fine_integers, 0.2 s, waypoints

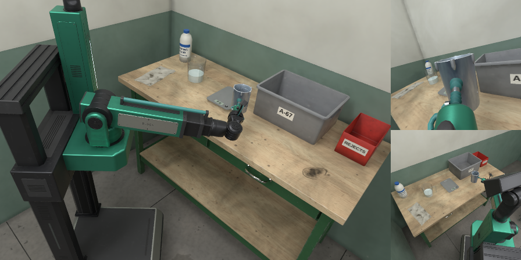R 640 174 1116, 25 95 21, 97 -25 -1, 0. Camera 356 -977 1848, 6 78 -62, 100 -3 6
63992,17406,111567,-12220,-9360,-14962,0

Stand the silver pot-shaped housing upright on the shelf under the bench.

61410,11229,111614,-12015,-9504,-14854,0
